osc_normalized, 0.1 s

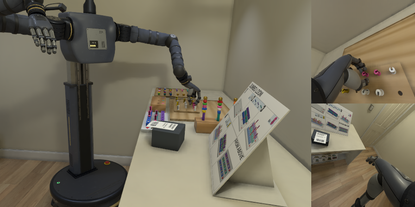R 415 -400 351, 0 0 -100, 98 -18 0, 96, tips 15 -30 113, 21 123 113, 4 124 114, -13 124 110, -29 118 91. L 510 435 43, 0 0 -100, -45 -89 0, 23, tips 15 -28 124, 24 -65 125, 6 -65 125, -10 -40 66, -21 -39 60. Base. Camera 1311 -761 410, -66 70 -26, 72 69 4

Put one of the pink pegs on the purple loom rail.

[0.000, 0.000, 0.000, 0.000, 0.000, 0.000, -1.00, 0.000, 0.000, 0.000, 0.000, 0.000, 0.000, 0.000, 0.000, 0.000, 0.000, 0.000, 0.000, 0.000, 0.000, 0.000, 0.000, 0.000, 0.000, 0.000, 0.000, 0.000, 0.70, 0.000, 0.000, 0.000, 0.000, 0.000, 0.000, 0.000, 0.006, 0.000, 0.000, 0.000, 0.000, 0.000, 0.000, 0.000, 0.000, 0.000, 0.000]
